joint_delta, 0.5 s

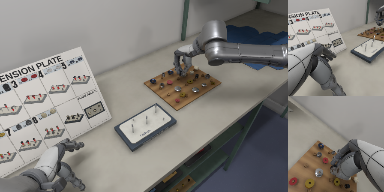R joints 28 75 -28 123 50 -74 57, 603 -410 100, 0 0 -100, 99 -11 0, 6, tips 17 40 134, 26 61 135, 6 63 135, -11 46 61. L joints 62 75 -72 117 -106 26 -134, 532 126 78, -6 -45 -89, -91 40 -15, 104, tips 9 10 133, 25 -112 135, 6 -113 135, -11 -113 131. Torso joints 680. Base. Camera 189 160 601, 56 -47 -68, -67 -74 -4

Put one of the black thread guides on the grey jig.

R572449460551518465458494t501515495i498491497m500492496r500501500 B500500500
